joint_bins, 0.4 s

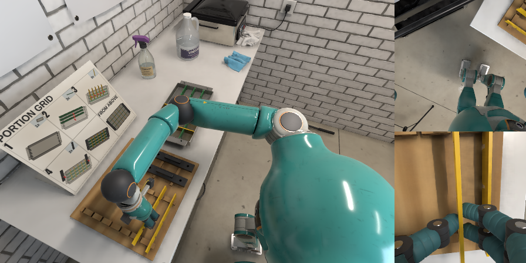R joints 118 36 -68 88 96 -97 -85, 494 24 67, -9 3 -100, -95 30 9, 0, tips 0 -8 145, 12 7 146, -12 7 146. L joints 168 85 -87 105 -46 115 -15, 367 236 355, 0 0 -100, 19 -98 0, 126, tips 0 75 145, 12 -74 147, -12 -74 147. Torso joints 331. Base. Camera 332 183 730, 5 -62 -79, -99 -10 2

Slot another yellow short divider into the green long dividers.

132 128 131 126 131 123 128 1 128 128 128 128 127 127 128 128 128 128 128 128 128 128 128 128 255 128 128 128 128 128 128 128 128 128 128 128 128 128
